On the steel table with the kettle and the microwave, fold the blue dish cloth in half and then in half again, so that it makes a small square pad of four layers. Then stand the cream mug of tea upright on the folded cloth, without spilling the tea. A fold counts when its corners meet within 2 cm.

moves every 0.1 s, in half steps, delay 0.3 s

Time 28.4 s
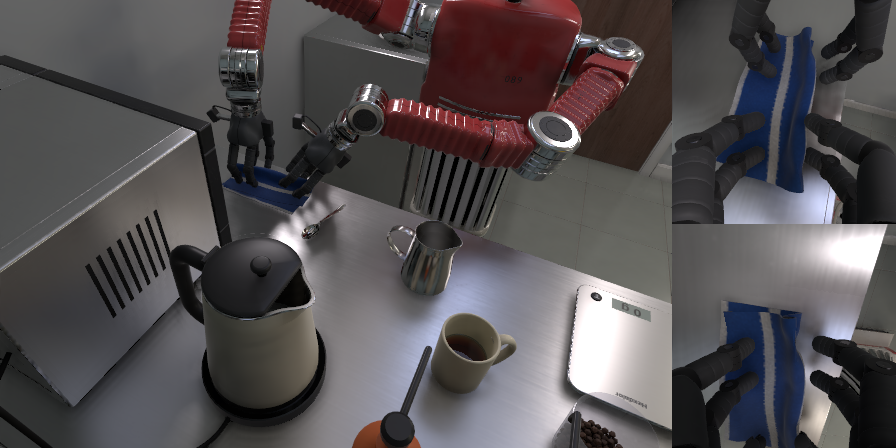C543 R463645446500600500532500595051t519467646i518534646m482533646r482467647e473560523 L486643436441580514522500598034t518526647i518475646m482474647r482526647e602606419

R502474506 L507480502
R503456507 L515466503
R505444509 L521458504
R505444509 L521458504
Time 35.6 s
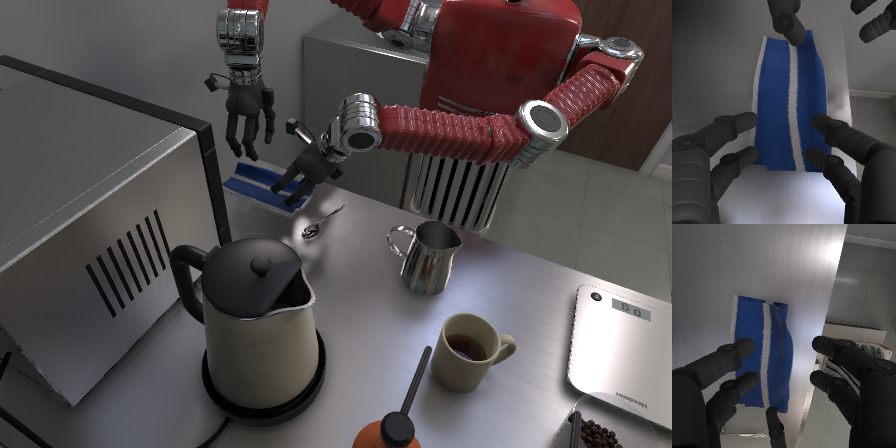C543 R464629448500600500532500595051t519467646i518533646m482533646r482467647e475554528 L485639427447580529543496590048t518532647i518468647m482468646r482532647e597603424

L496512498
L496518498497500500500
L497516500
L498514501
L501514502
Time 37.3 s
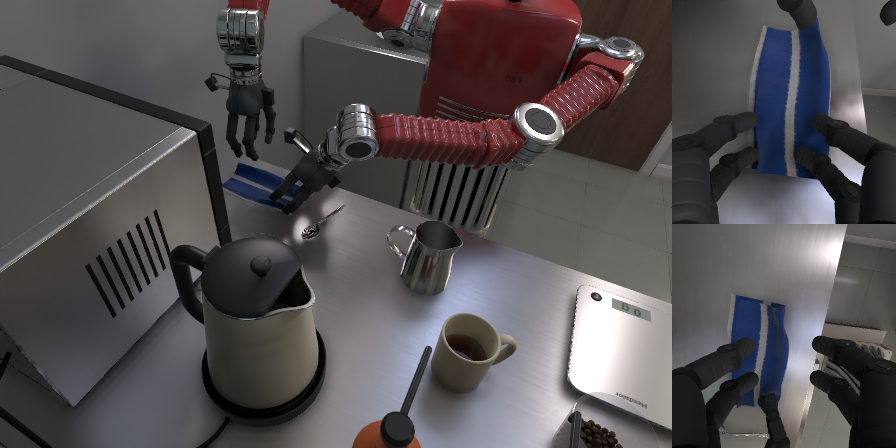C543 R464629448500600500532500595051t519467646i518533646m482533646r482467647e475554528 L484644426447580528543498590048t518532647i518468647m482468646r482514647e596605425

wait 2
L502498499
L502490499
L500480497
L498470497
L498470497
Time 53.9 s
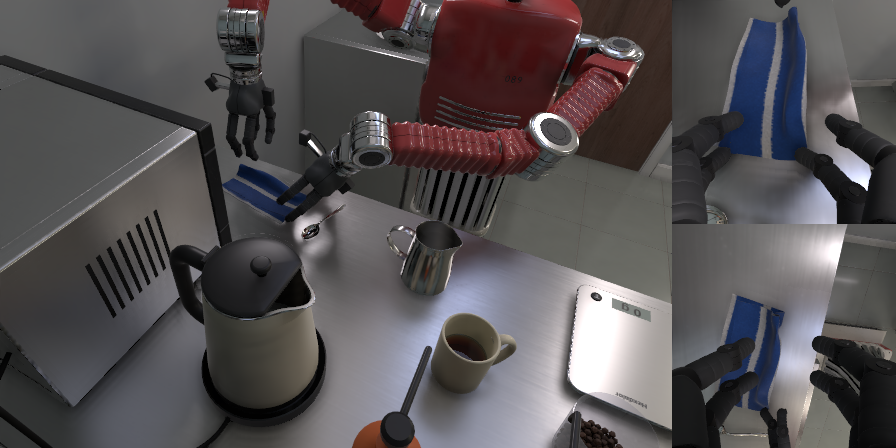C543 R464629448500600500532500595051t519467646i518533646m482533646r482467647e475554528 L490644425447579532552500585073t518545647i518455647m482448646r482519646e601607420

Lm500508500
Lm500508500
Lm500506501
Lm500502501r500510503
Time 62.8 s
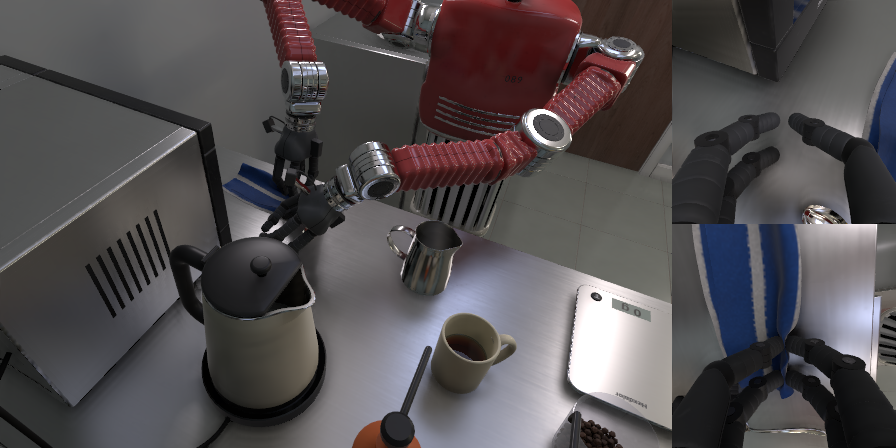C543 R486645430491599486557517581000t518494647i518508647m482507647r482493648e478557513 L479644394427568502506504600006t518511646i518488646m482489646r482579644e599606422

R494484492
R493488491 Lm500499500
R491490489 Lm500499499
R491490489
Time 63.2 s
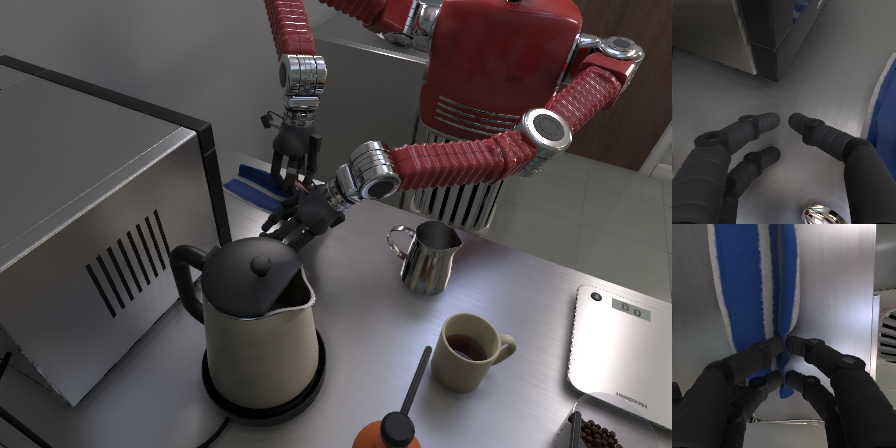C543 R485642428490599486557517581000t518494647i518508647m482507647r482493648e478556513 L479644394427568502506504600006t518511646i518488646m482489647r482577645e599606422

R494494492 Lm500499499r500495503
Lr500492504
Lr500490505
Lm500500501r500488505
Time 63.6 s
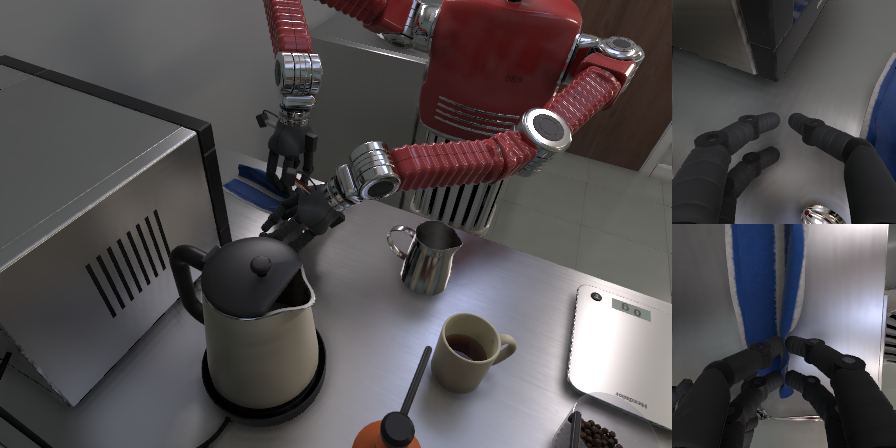C543 R484641426490599486557517581000t518494647i518508647m482507647r482493648e479556511 L479644394427568502506504600006t518511646i518488646m482488646r482577645e599606422

L500500500r500487504
L500492500r500492502
L502484499m500501500r500497500
L507482502r500503498
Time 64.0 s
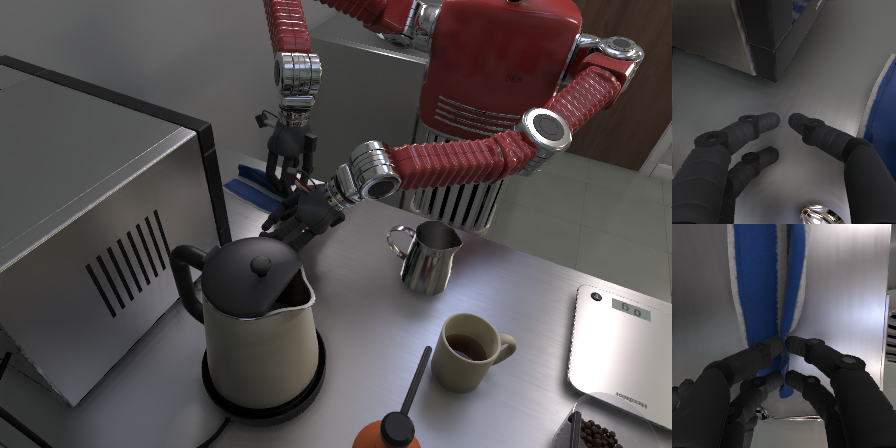C543 R484641426490599486557517581000t518494647i518508647m482507647r482493648e479556511 L479643394427568503506503600006t518511646i518488646m482488647r482570649e599606422

L516484508r500506498
L523490510r500505498
L523496510
L516504508r500502499
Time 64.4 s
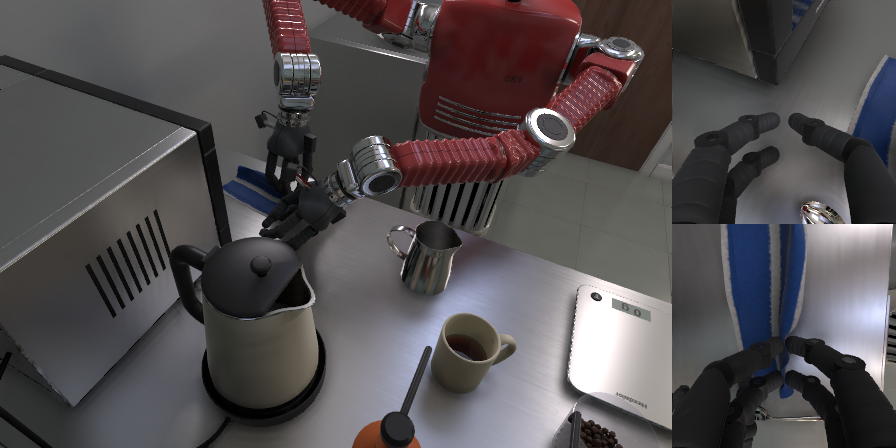C543 R483641426490599486557517581000t518494647i518508647m482507647r482493648e479556511 L481641394427568502506504600006t518511646i518488646m482489647r482570648e601606419

L509510505
L505512503r500501500e504518499
L502512503
L501508502
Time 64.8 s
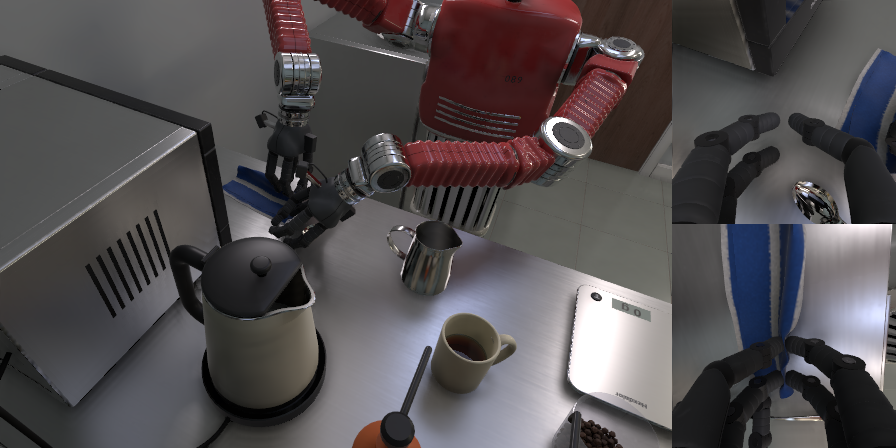C543 R483641426490599486557517581000t518494647i518508647m482507647r482493648e479556511 L484643396427568501506505600006t518511646i518488646m482489647r482574646e606607416

R501496502
L498502497
L495502494
L494502492
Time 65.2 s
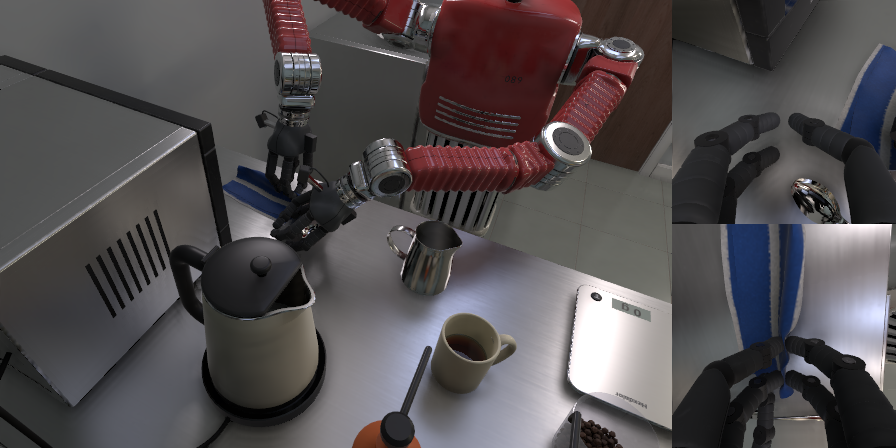C543 R484641426490599486557517581000t518494647i518508647m482507647r482493648e479556511 L484644396427568502506504600006t518511646i518488646m482489647r482575646e607609416

L494502492
L494500492
L494500489
L494500489
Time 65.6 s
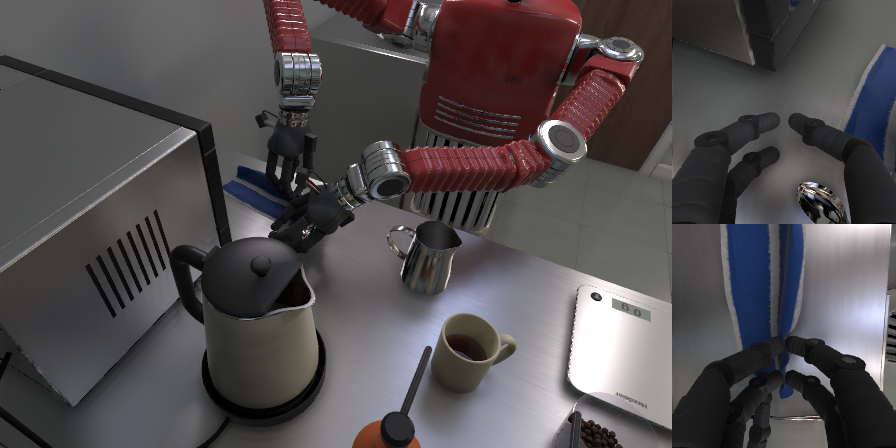C543 R484641426490599486557517581000t518494647i518508647m482507647r482493648e479556511 L483644394427568502506503600006t518511646i518488646m482489647r482578645e604609417

L495500491
L496500495
hold
hold
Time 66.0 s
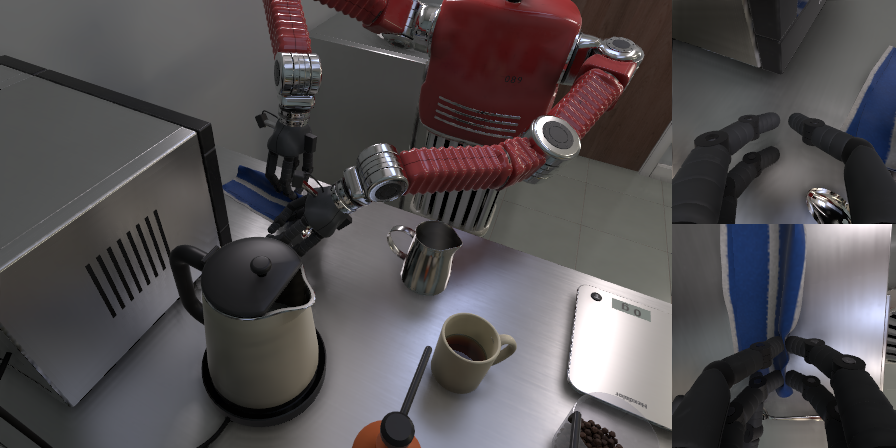C543 R484641426490599486557517581000t518494647i518508647m482507647r482493648e479556511 L482644392427568503506503600006t518511646i518488646m482489647r482578645e602608419

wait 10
R501492502
R502488503
R502486503
R501488504
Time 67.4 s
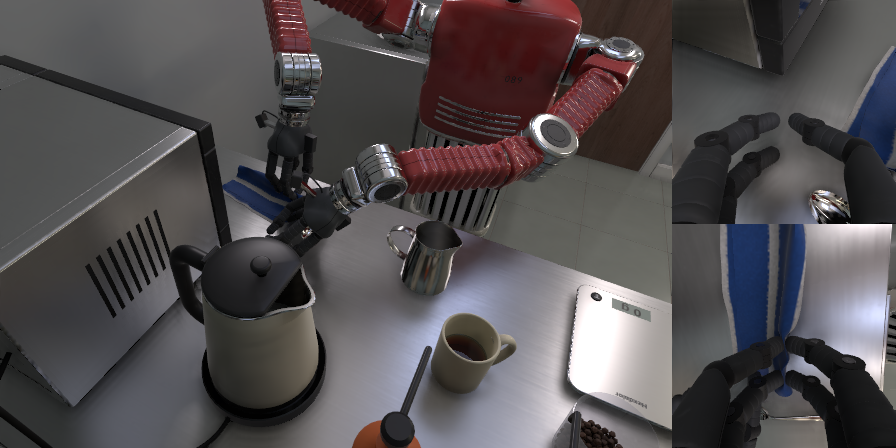C543 R484640426490599486557517581000t518494647i518508647m482507647r482493648e479556511 L482644392427568502506503600006t518511646i518488646m482489647r482578645e602608420

R501486504
R504486505
R502490503 Lr500496502
Lr500493503
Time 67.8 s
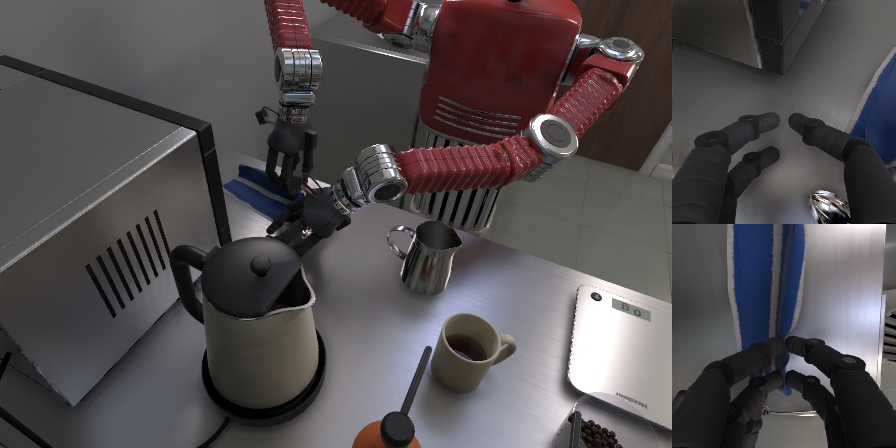C543 R484638426490599486557517581000t518494647i518508647m482507647r482493648e479555512 L482644392427568502506504600006t518511646i518488646m482489647r482577645e602608420

Lr500490504
Lr500487504
R501498502 Lr500485505
R506498508 L499490498r500485504
R510498515e494502512 L499482498r500488504
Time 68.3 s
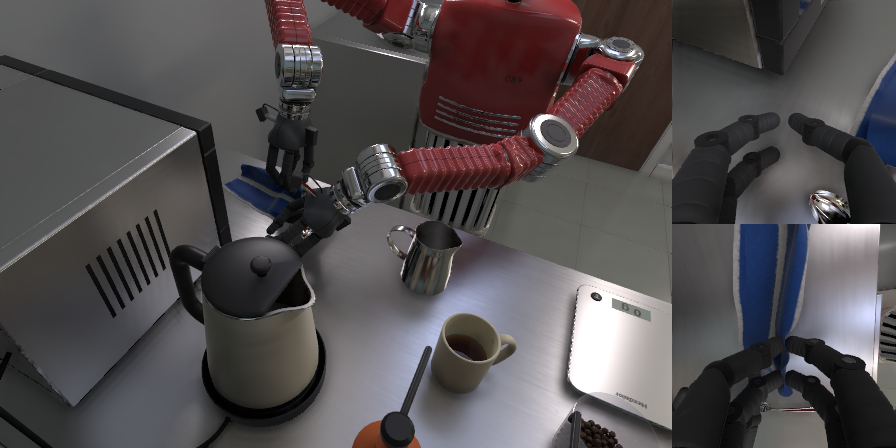C543 R484637427490599486557517581000t518494647i518508647m482507647r482493648e479554513 L482644392427568502506503600006t518511646i518488646m482489647r482575646e602608420

R511496517e494500515 L494480502r500496501
R512496518e497498512 L491484507r500508498
R512496518e497498512 L488490510r500511497
R511500517 L486496511r500509497
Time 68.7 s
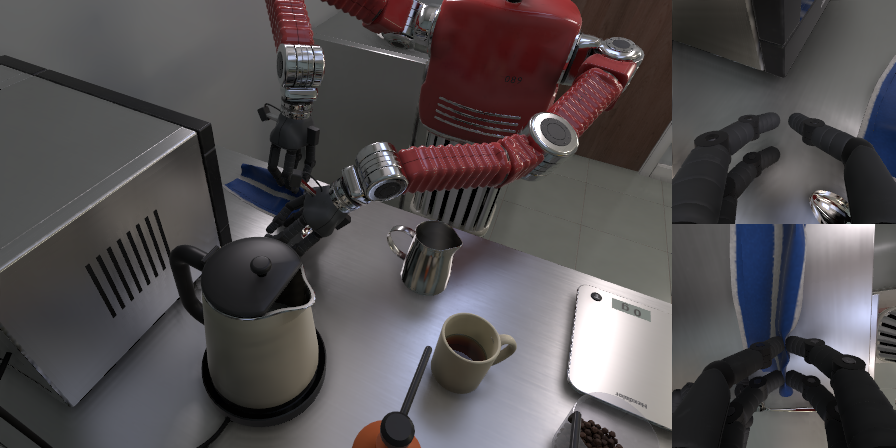C543 R486638429490599486557517581000t518494647i518508647m482507647r482493648e478554515 L481642392427568502506504600006t518511646i518488646m482489647r482562650e601606420

R507498509 L488500510r500505498
L493508508
R501496502 L498512504
L500512500
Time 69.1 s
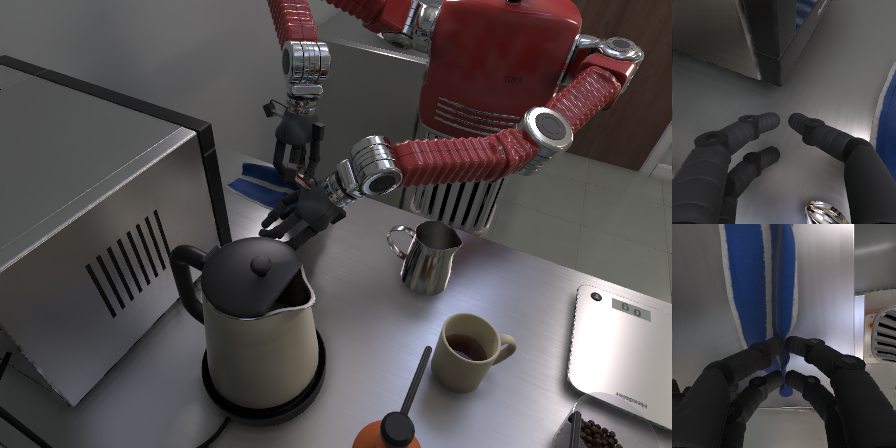C543 R488638432490599486557517581000t518494647i518508647m482507647r482493648e478554517 L478641394427568502506504600006t518511646i518488646m482489647r482573647e598605423

L501506502
hold
L501500502
hold
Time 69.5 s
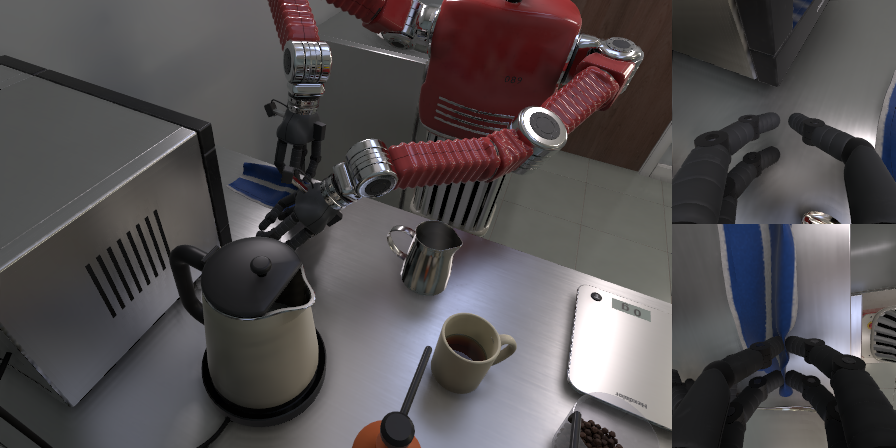C543 R488638432490599486557517581000t518494647i518508647m482507647r482493648e478554517 L478644394427568502506504600006t518511646i518488646m482489647r482574647e597606423

R500498500
R498500497 L501502502
R494502492
R493504488
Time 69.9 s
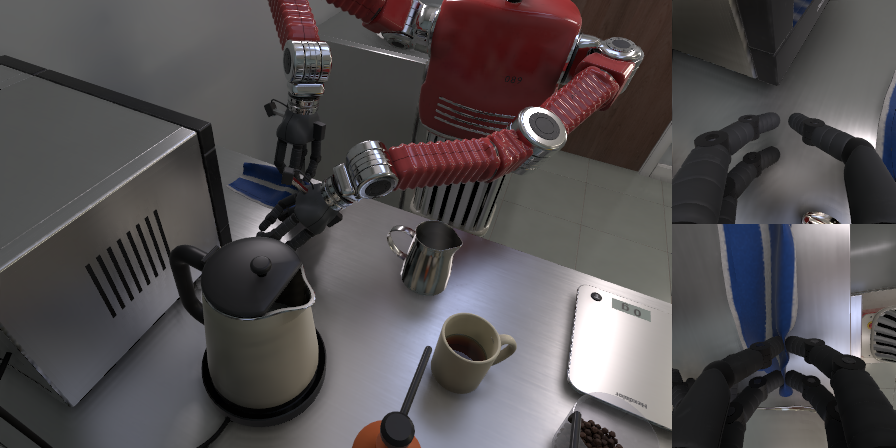C543 R488638432490599486557517581000t518494647i518508647m482507647r482493648e478554517 L478644394427568502506504600006t518511646i518488646m482489647r482574646e597606423

R493504488 Lr500500501
R491504489
R493502491
R493502491 Lr500499500
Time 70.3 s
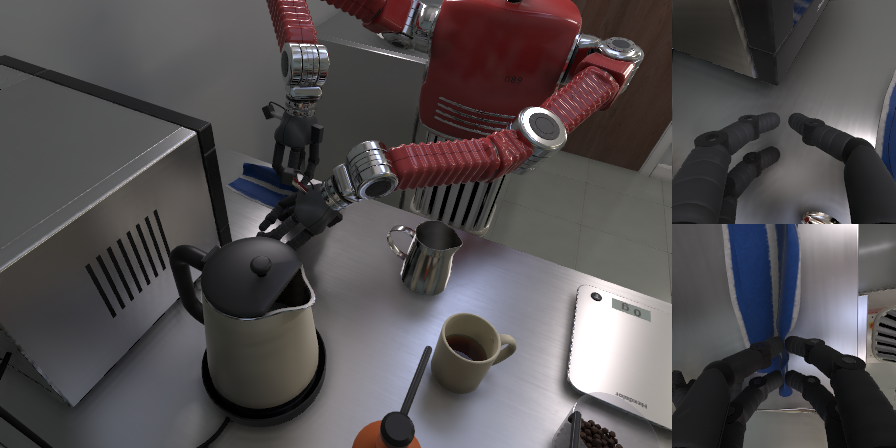C543 R486639430491599486557517581000t518494647i518508647m482507647r482493648e478555514 L478644394427568502506503600006t518511646i518488646m482489647r482574646e597606423

R493506491 Lr500500499
R496508495 Lr500503497
R500508500 Lr500503497
R502508503498500501500 Lr500502498
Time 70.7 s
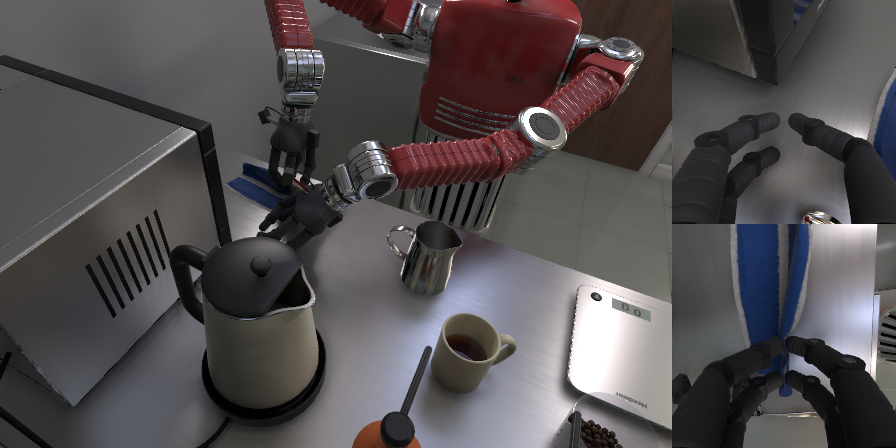C543 R484640427491599486557517581000t518494647i518508647m482507647r482493648e478556512 L478644394427568502506503600006t518511646i518488646m482489647r482574647e597606423

R502508503 Lr500501500
Lr500499502
Lr500494504
Lr500492505
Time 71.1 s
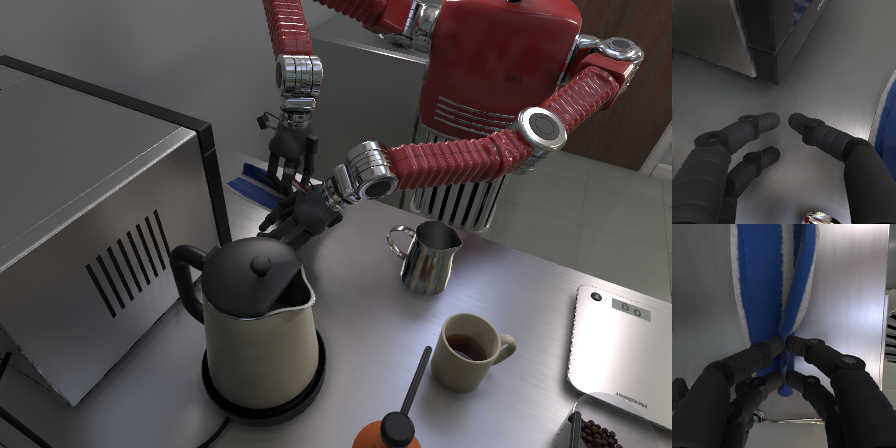C543 R484643427490598485557518581000t518494647i518508647m482507647r482493648e478556512 L478644394427568502506504600006t518511646i518488646m482489647r482576645e597606423

Lr500492504
R498496501 Lr500491504
R498490497 Lr500492502
R495480494 Lr500498500
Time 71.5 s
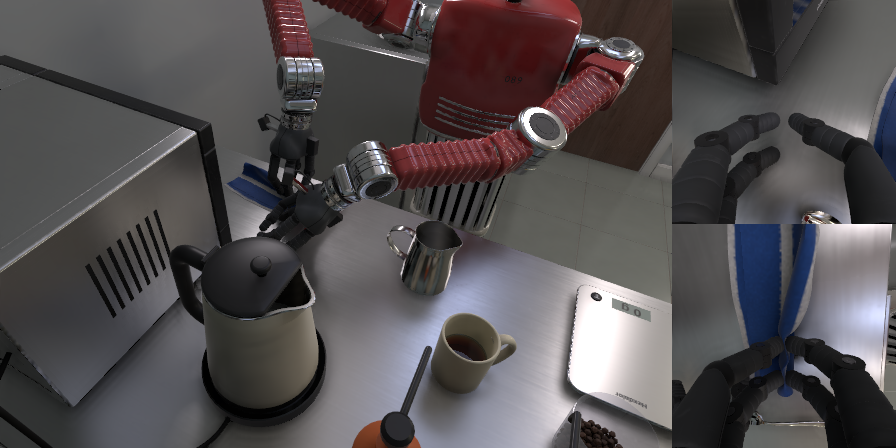C543 R484643427490598485557518581000t518494647i518508647m482507647r482493648e478557512 L478644394427568502506503600006t518511646i518488646m482489647r482575647e597606423

R495476491498500501500 Lr500503497
R494476492497500502500 Lr500504496
R494478492
R495480491497500502500 Lr500501499
